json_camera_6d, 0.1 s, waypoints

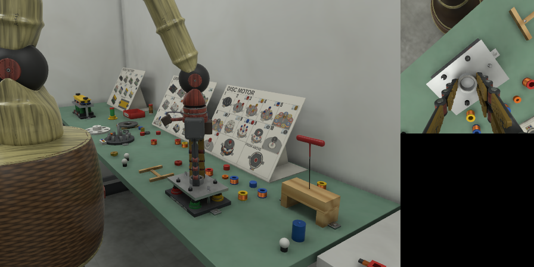R -11 121 924, 2 96 28, 5 -28 96, 40. Base. Camera 449, -1 -96 -28
{"arm": {"position": [-0.011, 0.121, 0.924], "rotation": [-0.998, 0.005, 0.057, 0.053, -0.279, 0.959], "gripper": 0.040}, "base": [0.000, 0.000, 0.000]}

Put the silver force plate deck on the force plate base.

{"arm": {"position": [-0.011, 0.128, 0.926], "rotation": [-0.999, 0.004, 0.047, 0.044, -0.281, 0.959], "gripper": 0.031}, "base": [0.000, 0.000, 0.000]}
